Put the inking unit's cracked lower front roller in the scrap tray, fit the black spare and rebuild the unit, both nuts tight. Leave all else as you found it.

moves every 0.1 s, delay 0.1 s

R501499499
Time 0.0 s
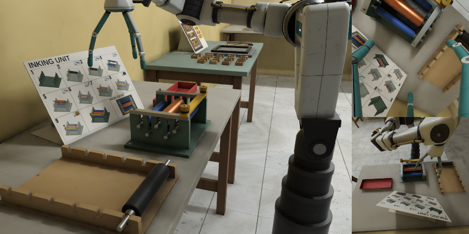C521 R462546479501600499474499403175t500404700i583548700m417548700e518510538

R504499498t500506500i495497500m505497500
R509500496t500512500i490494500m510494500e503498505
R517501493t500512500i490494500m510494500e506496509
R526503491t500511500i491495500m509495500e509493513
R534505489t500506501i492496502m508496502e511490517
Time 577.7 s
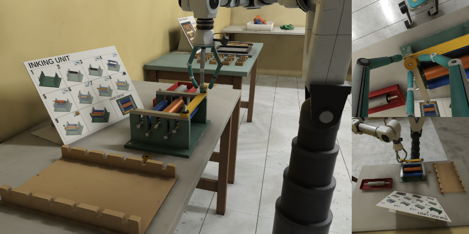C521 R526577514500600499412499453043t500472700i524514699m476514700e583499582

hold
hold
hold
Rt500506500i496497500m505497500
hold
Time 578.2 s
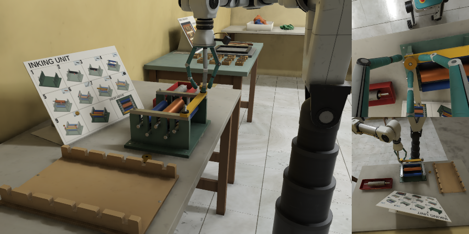C521 R526577515500600499415499448041t500474700i523514699m477513700e583499582

Rt500506500i496497500m505497500
Rt500506500i496498500m505497500
Rt500506500i496498500m505497500
Rt500501499i496498500m505497500
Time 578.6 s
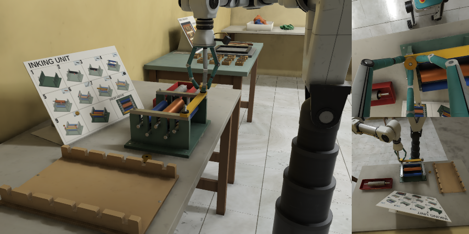C521 R526577515500600499414500448027t500480700i519511700m484509700e583499582

Rt500500499i500500499m505497500
Rt500508498i494496498m506496498
R501499499t500516496i485491495m514492494
Rt500518495i482490494m516491493
R501499499501512500500m516490493e503497501
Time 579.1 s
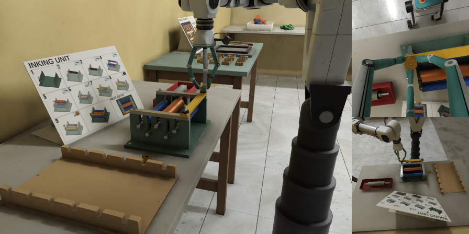C521 R527577515500600499414500448024t500482700i518510699m486509700e583499583

R500498499501534500500m517489493e503497501
R500498499500553500500t500515495e504498501
R500499499500562501500i481491494m516488493
R499499499500565501500t500517494i478491492m518486491
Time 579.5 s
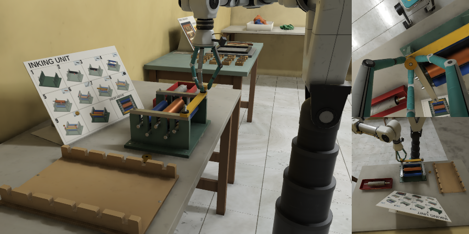C521 R527577515500600500400500509023t500482700i518509699m487509700e583498583

R499498499500565500500t500519493i476489491m520485490
R499499499500566500500t500522492i475489490m522484489
R500499499500566500500e505499501
R500499499500566501500t500521493i476490491m523485489
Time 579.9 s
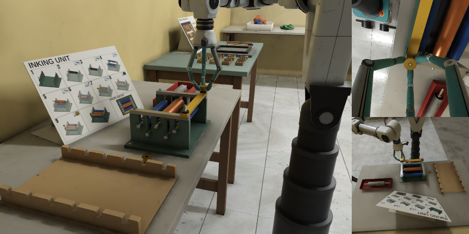C521 R527577515500600500431500572023t500481699i517508699m486508699e583499582

R500498499500565501500
R500498499501565500500
R499499499501566500500
R499499499500566500500e504500501
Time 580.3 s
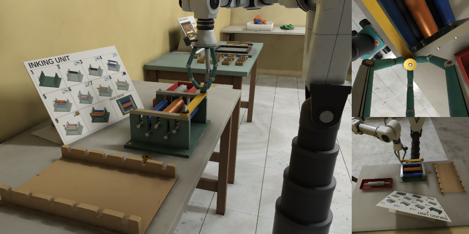C521 R527577514500600500505500600023t500482699i516509699m485508699e582500582

R500498499500566501500e505499501
R500498499500566501500e505499501
R500498499501566500500e504501502
R500498499500565500500e503501500
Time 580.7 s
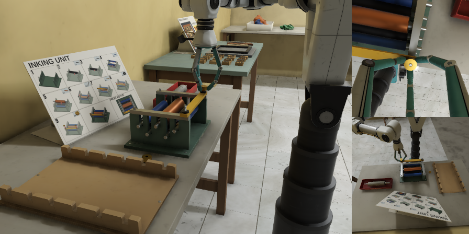C521 R527577514500600501577500564023t500482699i515510699m485508700e583500582

R500499499500565500500e504501501
R500499499500565500500i478487491m525485488e504501501
R501499499500566500500e505501501
R501499499501566500500e503501501
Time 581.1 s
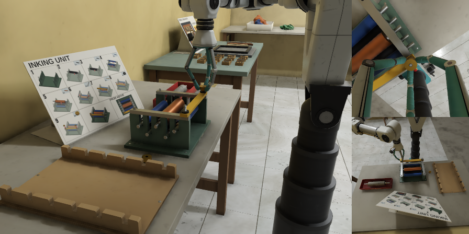C521 R527577514500600500599500488023t500483699i516510699m485509699e583500582

R501499500501565500500
R500499500500565500500
R500498500500565500500
R501498500500566500500
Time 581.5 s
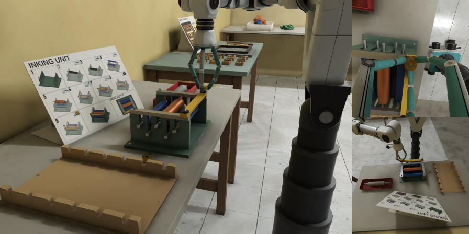C521 R527577514501600500559500419023t500483699i516510699m485509699e583501582

R501498499500566500500e504499501
R501498499500566500500e504498501
R501498499500565500500e504499501
R500498499500553500500
